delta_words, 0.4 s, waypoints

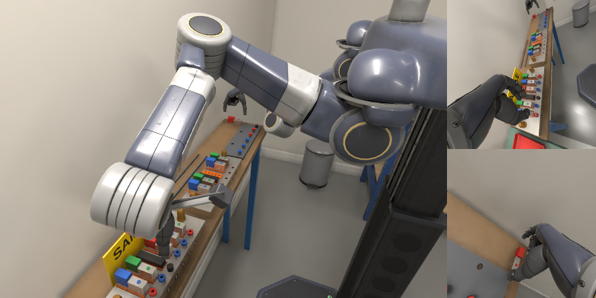R 62 506 1171, 1 100 1, -94 0 35, 58, tips 15 -3 125, 15 96 126, 6 43 74, -10 40 66, -21 39 60. L -101 401 325, 0 100 0, 24 0 -97, 27, tips 15 -26 124, 24 -67 125, 6 -67 125, -10 -40 66, -21 -39 59. Base. Camera 581, 1 52 85, 100 -2 0

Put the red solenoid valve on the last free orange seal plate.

R right 5 down 29 away 31 tipaway 0 close 1t500500500i500499500m500500500r500500500l500500499 L right 0 open 1t500500500r500500499l500500500 B500500500
